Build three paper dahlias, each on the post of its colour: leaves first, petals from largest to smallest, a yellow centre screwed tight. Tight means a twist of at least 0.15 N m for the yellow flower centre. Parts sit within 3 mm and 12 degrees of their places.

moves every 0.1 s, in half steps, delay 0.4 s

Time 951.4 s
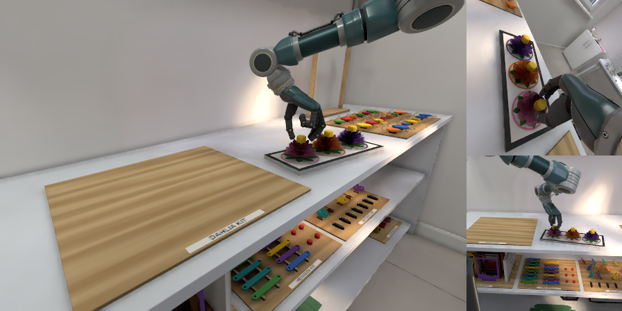C520 R544547409501600500600499491036t515521624i524572625m506572626r490540566l478540559e587471375

R499498497500460500500
R501498498500460500500
R501498498500462500500
R501498498500462500500
R500498496500460500500
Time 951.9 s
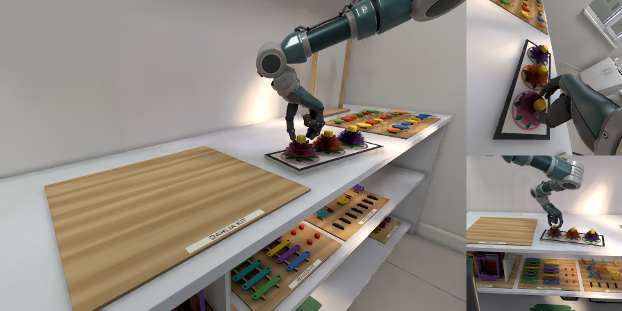C520 R544546409501600500595499531036t515521624i524572625m506572626r490540566l479539560e591465376

R500498496500460500500
R499500497502462501500
R499500497502462501500
R499498497499460502500
R501498498500460500500
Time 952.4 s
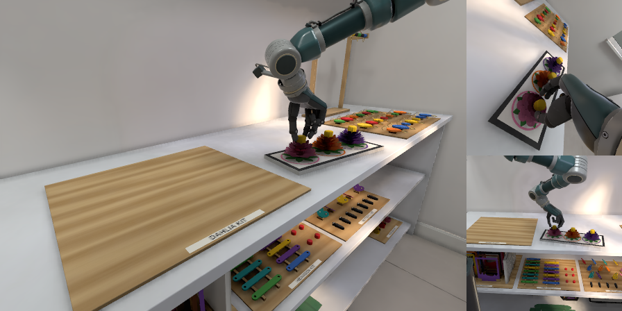C520 R544546409501600500580499560036t515521624i524572625m506572626r490540566l479539560e594459377

R501498498500462500500
R499498497500462500500
R499498497500460500500
R502500496500460500500
R499498497499462502500
